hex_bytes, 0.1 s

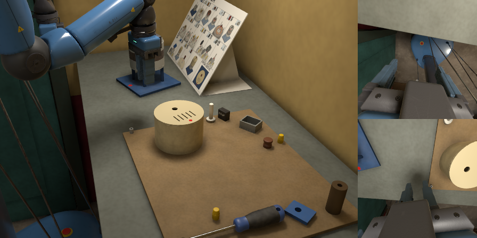R -95 415 927, 0 100 0, 55 0 -84, 26. L -404 430 1102, 0 100 0, 28 0 -96, 94. Base. Camera 1406, 0 51 86, 100 1 0

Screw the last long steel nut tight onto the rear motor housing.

7018818D58098056C9B82800800800800800800000800800800
